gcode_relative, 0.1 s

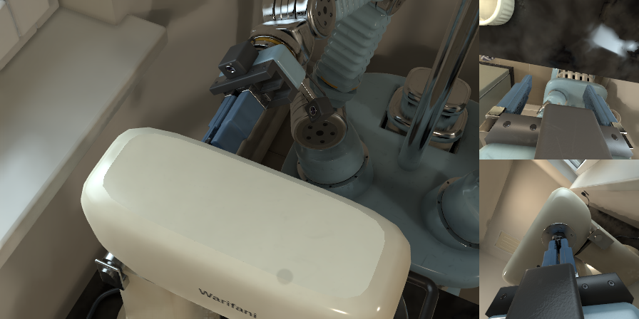R 525 -194 1047, 100 0 0, 0 -73 -68, 9. L 425 203 838, 0 0 -100, 0 -100 0, 94. Camera 887 -13 1605, -52 -23 -82, -42 91 2

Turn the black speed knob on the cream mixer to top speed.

T1 G91 G1 X0.9 Y0.5 Z0.2 A1.7 B0.0 C0.0 S6.3
